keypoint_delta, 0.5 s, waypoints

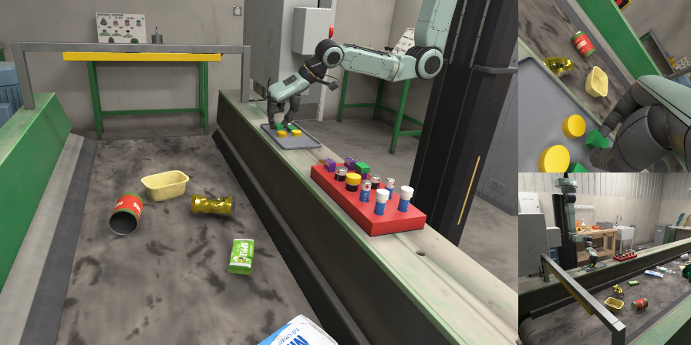R 79 353 1178, -11 96 24, -95 -4 -31, 8, tips 19 36 148, 21 73 150, 8 54 76, -13 51 68. Base. Camera 590, 2 41 91, 100 -5 0

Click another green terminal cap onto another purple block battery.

R515460455492500495507500500t501514496i502486495m500501500r500501500 B500500500
